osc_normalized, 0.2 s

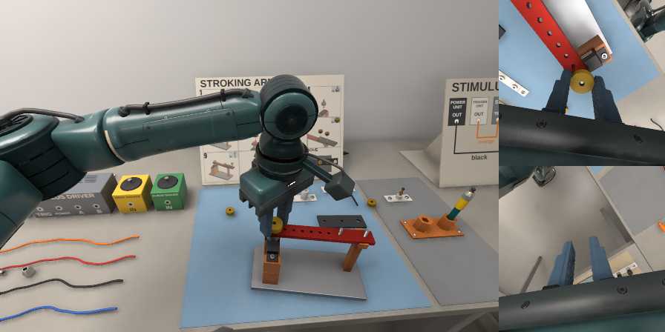R 179 -395 1079, -1 0 -100, 89 -45 -1, 20. L 363 -76 986, 0 0 -100, -54 84 0, 28. Base. Head -6 37. Camera 115 -8 1301, 79 -8 -60, -10 -100 0

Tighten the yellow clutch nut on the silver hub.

[0.000, 0.000, 0.000, 0.000, 0.000, 0.000, 0.63, 0.001, 0.005, -0.001, 0.003, -0.001, -0.666, 1.00, 0.000, 0.000, 0.000, 0.000, 0.000]
